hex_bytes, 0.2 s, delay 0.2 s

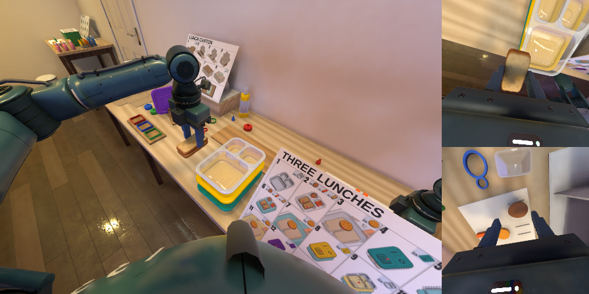R 482 497 174, 0 100 0, -74 0 -67, 64. L -81 328 368, 0 100 0, 75 0 -66, 45. Base. Head 6 45. Camera 578, 0 70 71, 100 0 0

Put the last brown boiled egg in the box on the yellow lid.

80B80C8BA8008008006A5800800800800800800A16800800800800800
